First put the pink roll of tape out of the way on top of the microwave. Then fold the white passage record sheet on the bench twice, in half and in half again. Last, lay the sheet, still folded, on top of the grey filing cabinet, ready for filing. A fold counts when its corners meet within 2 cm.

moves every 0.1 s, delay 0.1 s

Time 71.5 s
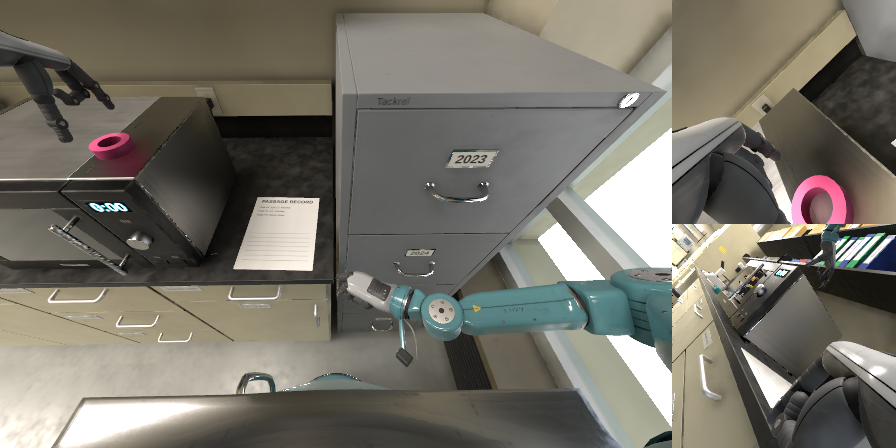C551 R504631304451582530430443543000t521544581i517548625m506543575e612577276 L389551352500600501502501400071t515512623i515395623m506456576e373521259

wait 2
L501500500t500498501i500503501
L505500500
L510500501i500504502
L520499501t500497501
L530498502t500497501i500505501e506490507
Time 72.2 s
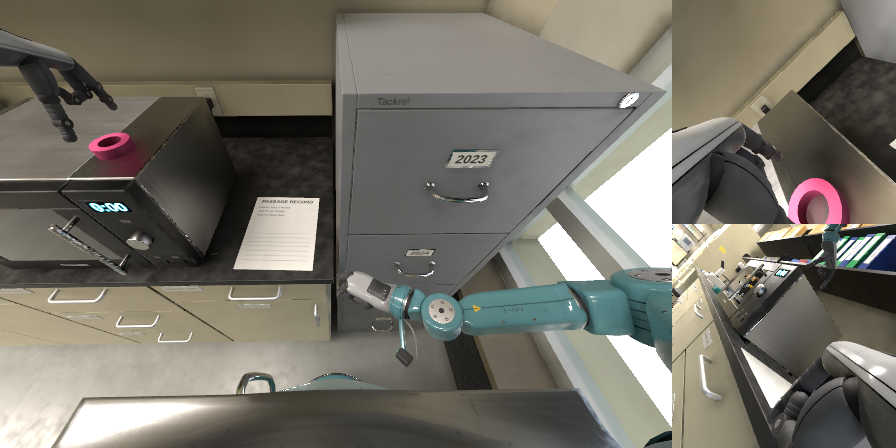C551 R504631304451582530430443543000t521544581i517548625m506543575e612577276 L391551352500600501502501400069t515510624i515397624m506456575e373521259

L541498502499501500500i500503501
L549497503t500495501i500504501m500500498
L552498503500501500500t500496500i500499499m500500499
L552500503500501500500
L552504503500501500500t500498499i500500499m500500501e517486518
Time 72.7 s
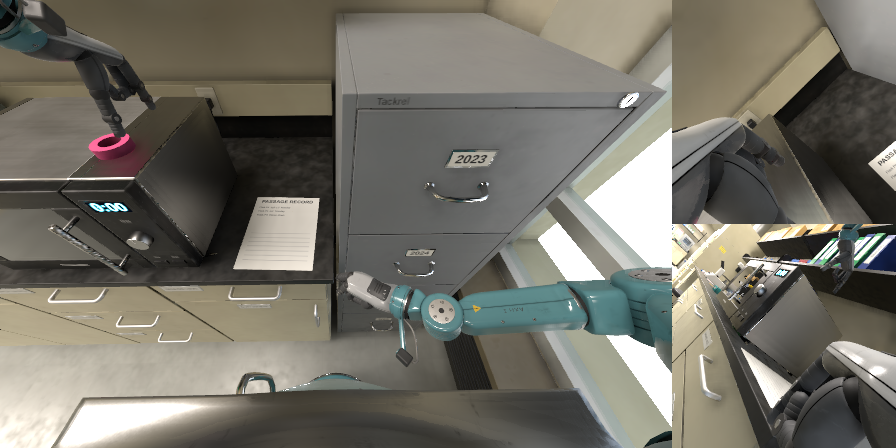C551 R504631304451582530430443543000t521544581i517548625m506543575e612577276 L415550353500600500500500400058t515504625i516404626m506456573e380514268

L551509503500502499500t500497499i500503499e519487519
L548518503t500496500i500504500
L544527503500501500500t500495500i500504500
L538535503500501500500t500494500i500505500
L532541502
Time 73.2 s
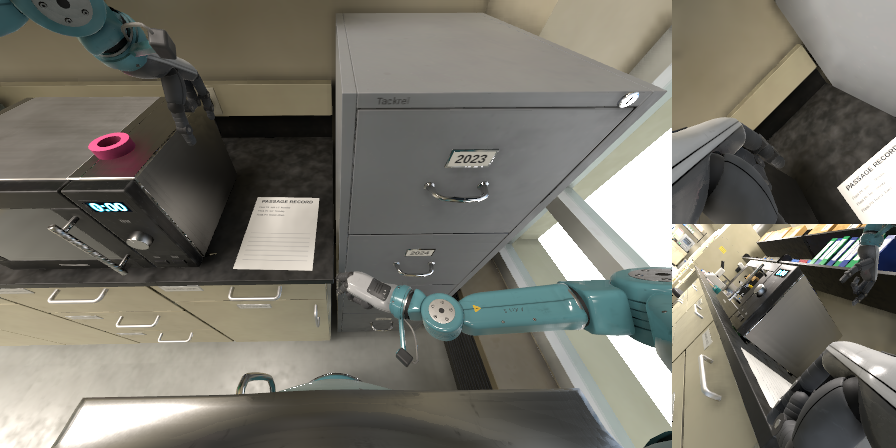C551 R504631304451582530430443543000t521544581i517548625m506543575e612577276 L439557355500600500498500400053t515500624i516407626m506456574e388510277

L524546502500501499500t500496500i500505500e511510517
L519548502501502499500t500496500
L515550501t500492500i500507500m500500497
L514551501t500498500i500502500m501500500
L513551502t500501500i500499500e511520516
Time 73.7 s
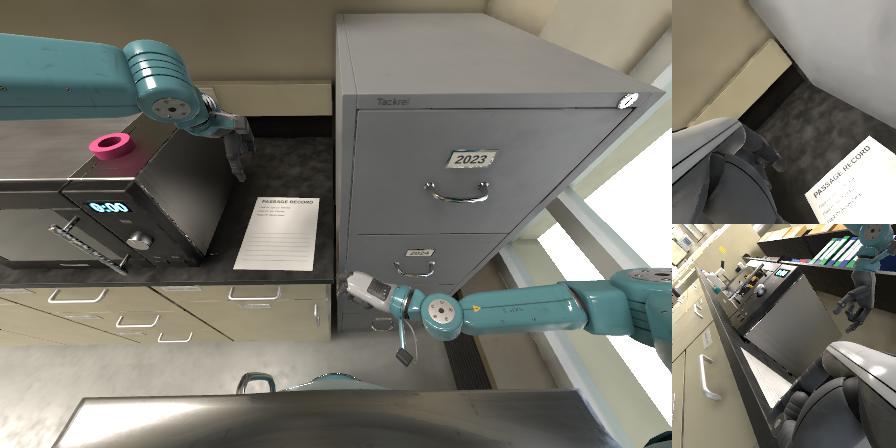C551 R504632304451582530430443543000t521544581i517548625m506543575e612577276 L452581356500600500496500400042t515492624i516414626m506456574e394517286

L512549502501501500500m500500502
L510543502
L508535501500501500500
L506524500
L503514500
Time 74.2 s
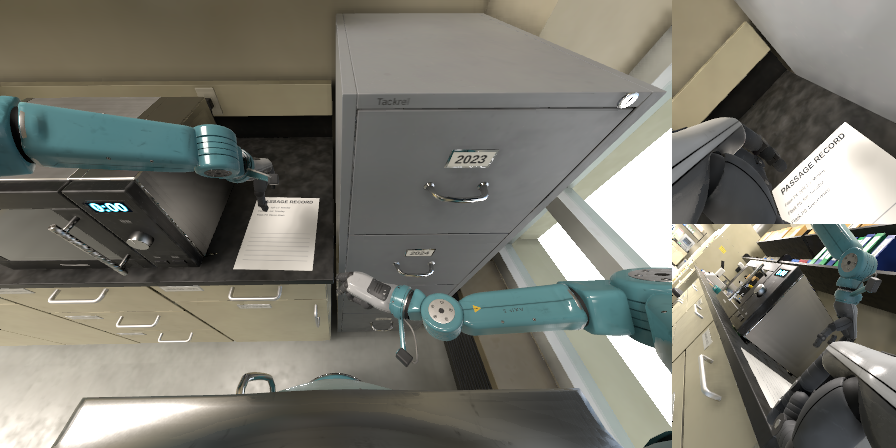C551 R504631304451582530430443543000t521544581i517548625m506543575e612577276 L458606357500600500495500400043t515493624i516413626m506456575e400530294

L502507500
hold
hold
hold
L499504500
L499509500
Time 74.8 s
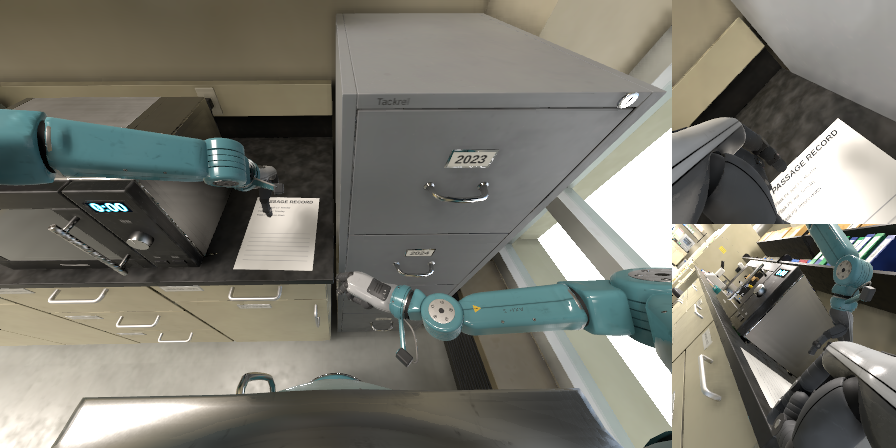C551 R504631304451582530430443543000t521544581i517548625m506543575e612577276 L459609357500600500494500400043t515493624i516413626m506456575e401531295

L499519501500499500500e503509503
L499527501e506513505
L498534501500498500500e506520505
L498538501e507524505
L499536500e507522504
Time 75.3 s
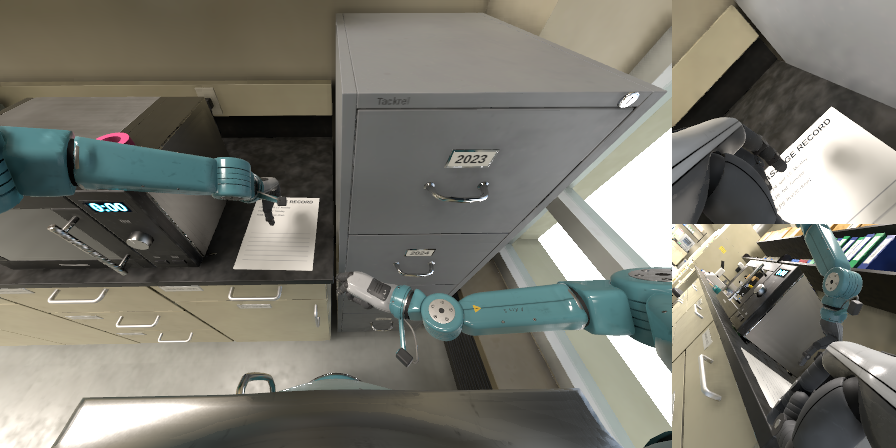C551 R504631304451582530430443543000t521544581i517548625m506543575e612577276 L458620357500600500496500400043t515493624i516413626m506456575e403537297

L499530500501499500500
L500522500
L500517500
L500512500
L500509500
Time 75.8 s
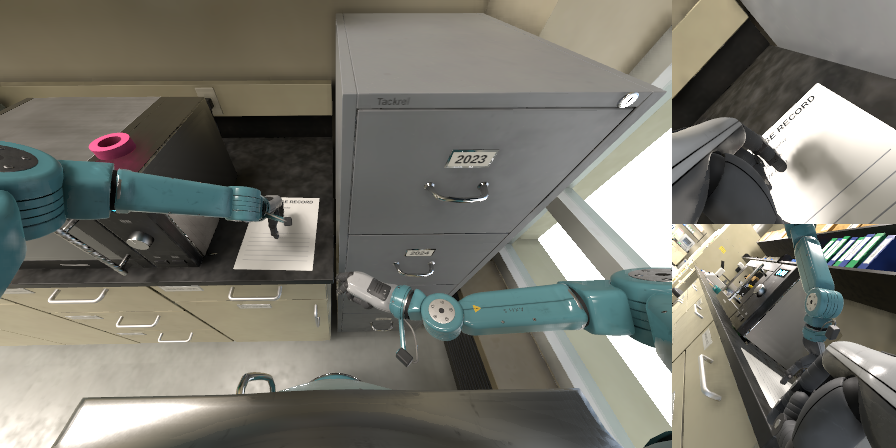C551 R504631304451582530430443543000t521544581i517548625m506543575e612577276 L458635357500600501498501400043t515493624i516413626m506456575e406547298

L500505500
hold
hold
Lt501496500i500502500
L499504499500500500500t500490500i499508500
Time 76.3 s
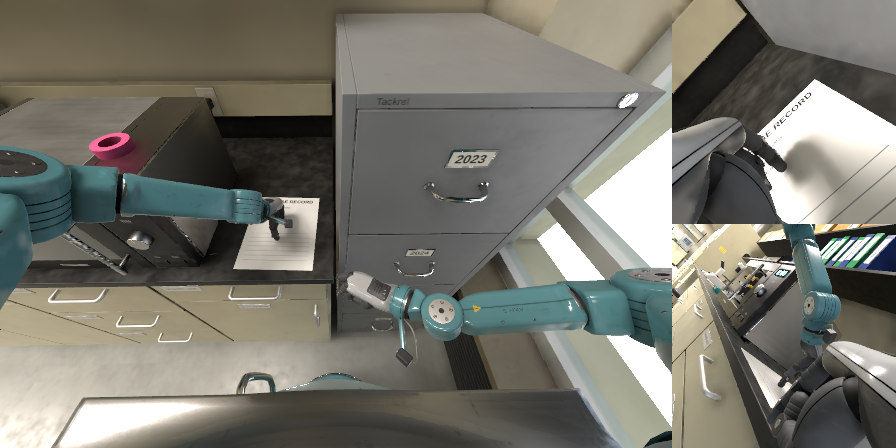C551 R504631304451582530430443543000t521544581i517548625m506543575e612577276 L458636358500600501498501400044t515494624i516413626m506456575e406548298

Lt500487500i499512500
L499504499i500512500
Lt501489500i501511500
Li501506500
Lt501498500i500505500
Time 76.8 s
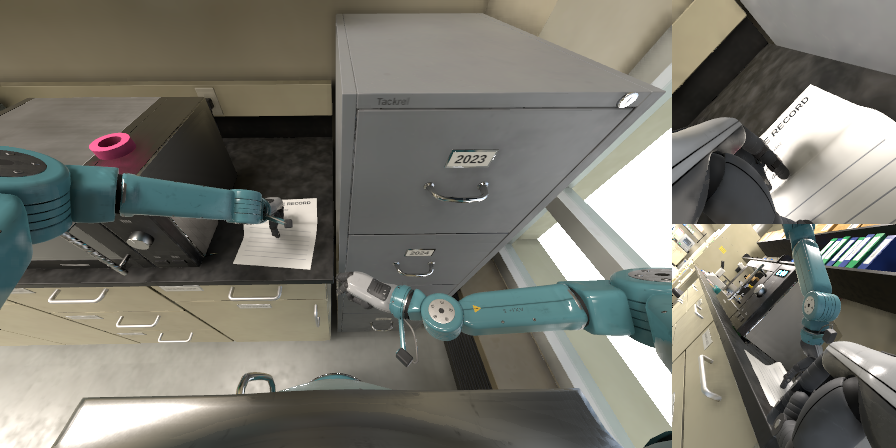C551 R504631304451582530430443543000t521544581i517548625m506543575e611577276 L458636358500600501498501400029t514484624i515424626m506456575e406548298

Lt501497500
Lt501496500
hold
Lt501495500
Lt501491499i501510498m500500499
Lt502482497i502519496m500500497
Lt502475494i503525493
Lt502477494m500500497
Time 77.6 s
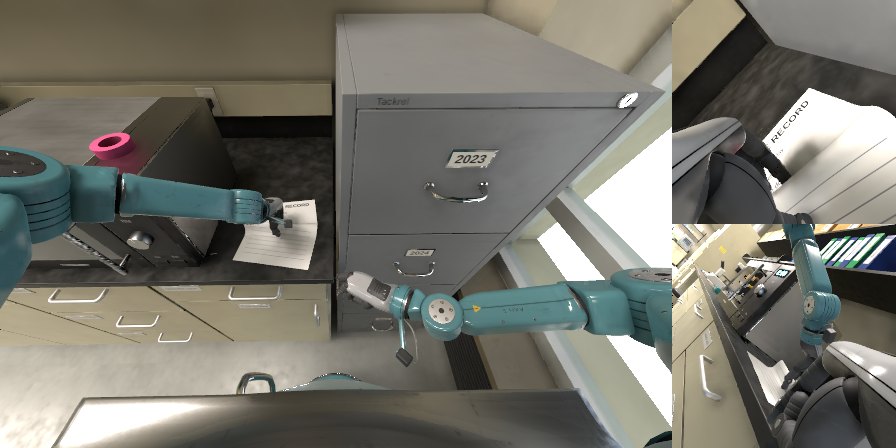C551 R504631304451582530430443543000t521544581i517548625m506543575e611577276 L458636357500600500498500400013t515475623i516438623m506456573e406548298

Lt502483496i502513496m500500497
L500500500m500500497
L500496500t501490497i501508497m500500497
L500491500t501488496i501511496m500500497
L500482499i502512496m500500497
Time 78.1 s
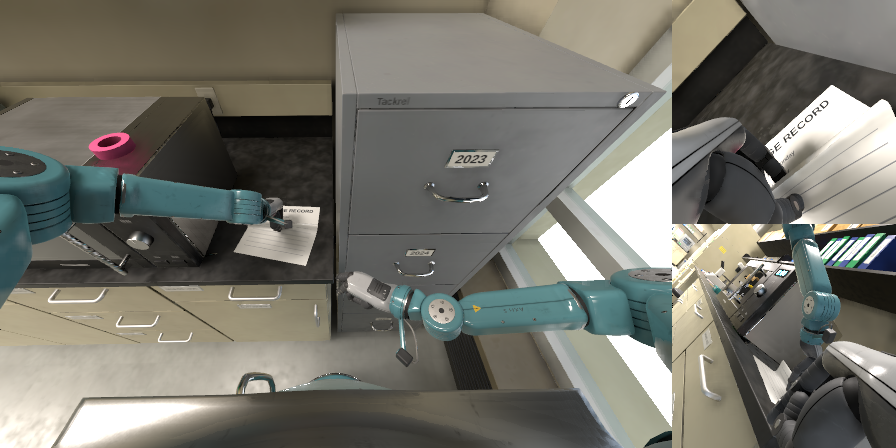C551 R504631304451582530430443543000t521544581i517548625m506543575e612577276 L458636357500600501498501400000t516462621i517448621m506456568e406548298

L500475498498500500500t501487495i502513495m500500497e497480500
L499470499493499500500t502485495i503514495m500500497
L500468498487499501500m500500497
L500464496484498500500t501484494i502515494m500499498
L500461493482498500500t500483494m500499498
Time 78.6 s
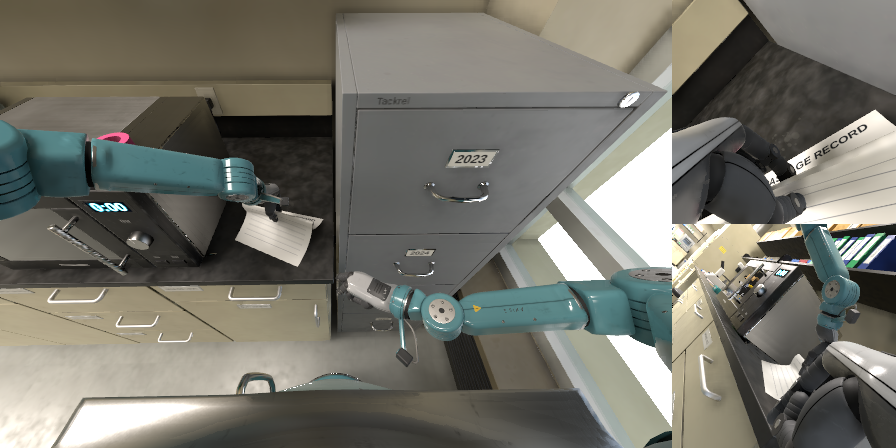C551 R504631304451582530430443543000t521544581i517548625m506543575e612577276 L457619355500599485500485401000t517461622i524450623m506456564e405534298

L500463488481498500500t501483494
L500469480480499500500i500515493
L499477467481499500500t503483494i501517492e497485495
L498484456483500500500e491486492
L497491449485500500500t505482493
